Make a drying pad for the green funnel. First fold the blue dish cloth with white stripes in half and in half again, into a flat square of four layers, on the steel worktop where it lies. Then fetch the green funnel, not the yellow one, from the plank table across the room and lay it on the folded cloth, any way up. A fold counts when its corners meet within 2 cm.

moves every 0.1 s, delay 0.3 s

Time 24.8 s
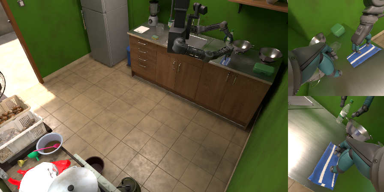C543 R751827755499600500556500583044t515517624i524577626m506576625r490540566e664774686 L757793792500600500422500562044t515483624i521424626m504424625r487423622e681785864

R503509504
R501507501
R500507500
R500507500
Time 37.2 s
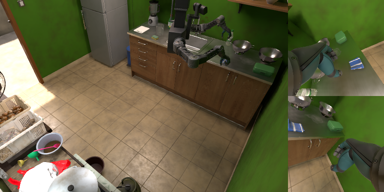C543 R708794674500600500600500500035t515521625i523572625m506572625r490541566e609747620 L739770775503600497414504550044t515483624i521424626m504424625r487423622e690776858

L518542507494516494500
L518542508493516494500
L518542508493516494500
L519541508494516494500
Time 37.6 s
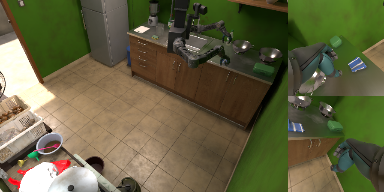C543 R708794674500600500600500500035t515521625i523572625m506572625r490541566e609747620 L747786777509599487427515567044t515483624i521424626m504424625r487423622e680783866

L518542507494516494500
L518540506494515494500
L516538506495514494500
L513530505496511495500
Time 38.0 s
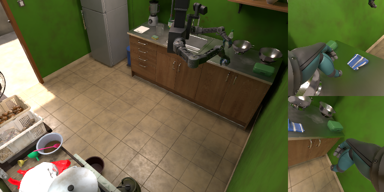C543 R708794674500600500600500500035t515521625i523572625m506572625r490541566e609747620 L753800779512597477443526578044t515483624i521424626m504424625r487423622e673789869

L509522504497509497500
L505512502
L503504501500502499500
L501500500
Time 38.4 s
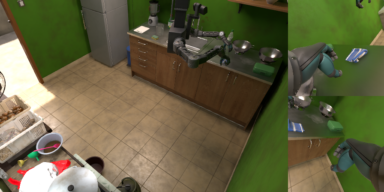C543 R708794674500600500600500500035t515521625i523572625m506572625r490541566e609747620 L761817781513593465464537585044t515483624i521424626m504424625r487423622e672796864

hold
hold
R503503508501497498500t500507500i500495500m500495500 L498500499499498500500
R507506518501494497500 L497500497499496500500
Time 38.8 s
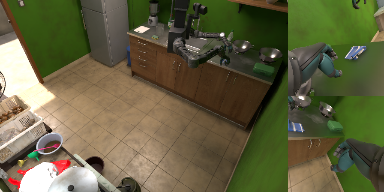C543 R708794674500600500600500500035t515521625i523572625m506572625r490541566e609747620 L762820782513592463469539587044t515483624i521424626m504424625r487423622e673798862

R510511529502489496500t500506500i500495500m500495500 L496501496499494500500
R513513536503486495500t500505500i500495500m500495500 L495500494498492500500
R514516540504484494500t500505500i500495500m500495500 L493501492497491500500
R514516543504484493500t500505500i500495500m500495500e521509510 L492501491497490500500
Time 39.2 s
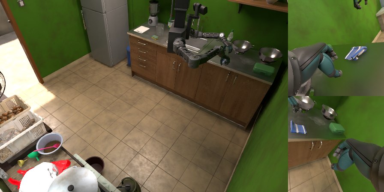C543 R710795678502600501600498506025t515527625i523567625m506567625r490541566e611747620 L762820781514592463466540585044t515483624i521424626m504424625r487423622e672798863

R515517543504483493500t500505500i500495500m500495500e524507511 L491501490497489501500
R516516543503483493500t500505500i500495500m500495500 L491501490497489501500
R515516543504483493500t500505499i500497499m500497499 L492501490497489500500
R515516543504483493500t501511496i499494498m500494497r500500498 L492501490497489500500
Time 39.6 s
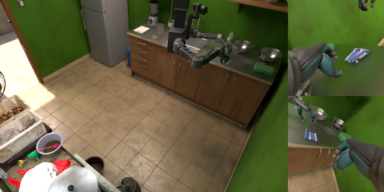C543 R716802695510599507596489527013t515533625i523561626m506561626r490541566e619751623 L759820778519591462454542578044t515483624i521424626m504424625r487423622e668799866

R515516542504484493500t499500500i500499500m500499500r500499500 L491501490497489500500
R516516542504484493500t499497501m500500501 L491501490497489500500
R515517542504484493500r500500501 L492500491497490500500
R516517542504483493500 L492501491497490500500
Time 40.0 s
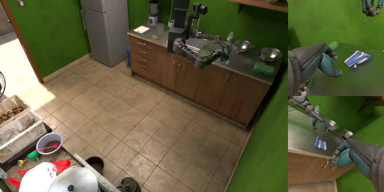C543 R723808712516598515585479549000t516542623i523555624m506555624r490541565e630755629 L756821774524589462442545568044t515483624i521424626m504424625r487423622e664800868

R516516542503483493500 L493501492497491500500
R516517541503484494500 L494502492498492500500
R516519539503487494500 L495505493499494500500
R515522536503490495500e518526531 L495508493499497500500
